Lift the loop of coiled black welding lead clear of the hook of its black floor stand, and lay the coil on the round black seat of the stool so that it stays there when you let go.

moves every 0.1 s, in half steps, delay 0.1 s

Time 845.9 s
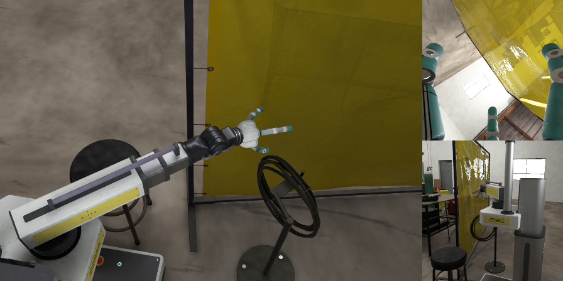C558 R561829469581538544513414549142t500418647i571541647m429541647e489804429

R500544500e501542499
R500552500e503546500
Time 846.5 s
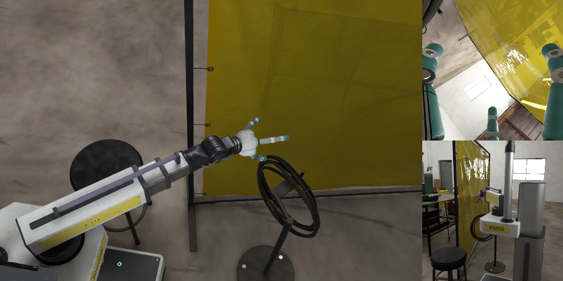C558 R561844469581540544515415550142t500418647i571541647m429541647e489818429

R500552500e501546499
R500552500e500546500
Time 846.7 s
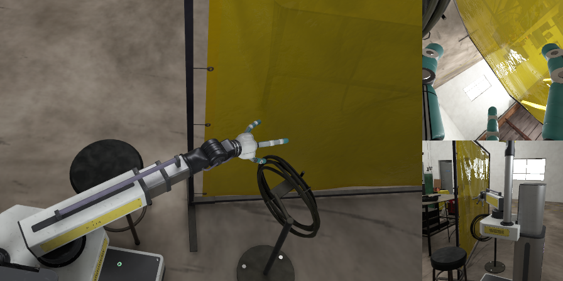C558 R561847469581540544515415550142t500418647i571541647m429541647e489823429

R500552500e500546500
R500552500e500546500
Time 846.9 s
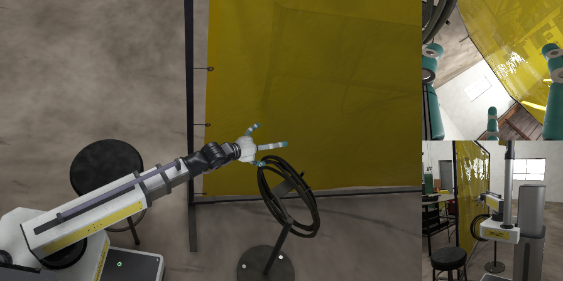C558 R561852469581540544515415550142t500418647i571541647m429541647e489828429

R500552500e500546500
R500552500e500546500
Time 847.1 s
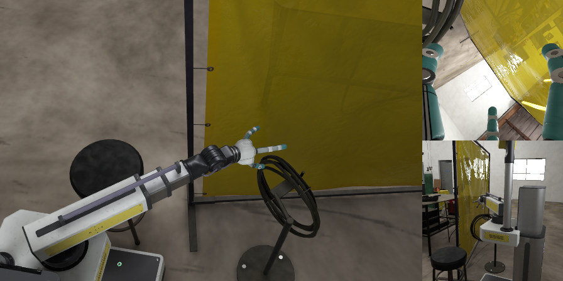C558 R561859469581540544515415550142t500418647i571541647m429541647e489833429

R500552500e500546500
R500550500e500546500
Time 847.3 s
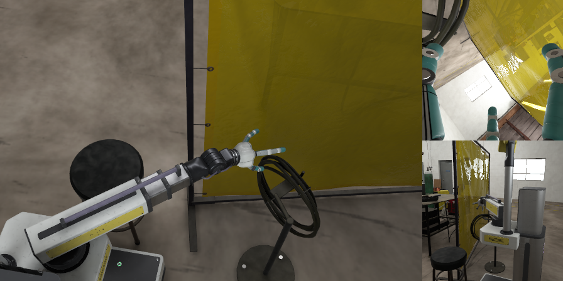C558 R561864469581540544515415550142t500418647i571541647m429541647e489838429

R500550500e500546500
R500552500e500546500
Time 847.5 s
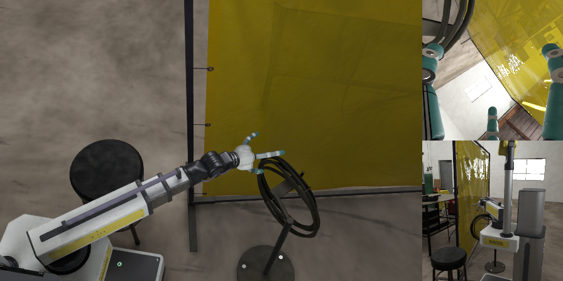C558 R561869469581540544515415550142t500418647i571541647m429541647e489843429

R500552500e500546500
R500552500e500546500
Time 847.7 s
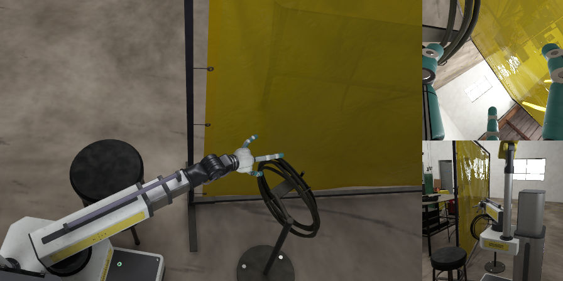C558 R561874469581540544515415550142t500418647i571541647m429541647e489848429

R500550500e500546500
R500552500e500546500
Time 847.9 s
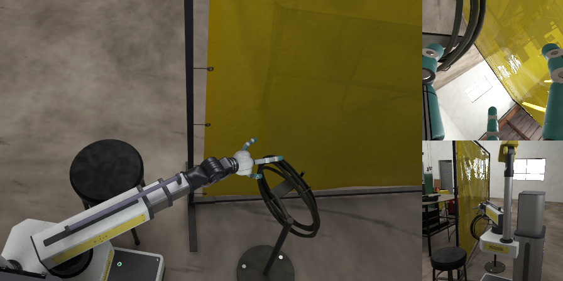C558 R561879469581540544515415550142t500418647i571541647m429541647e489853429

R500552500e500546500
R500550500e500546500
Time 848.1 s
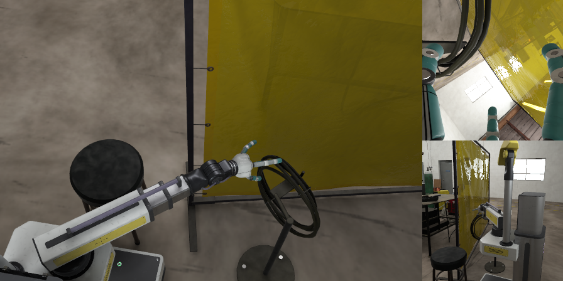C558 R561884469581540544515415550142t500418647i571541647m429541647e489858429

R500548500e500546500
R500544500e499546499
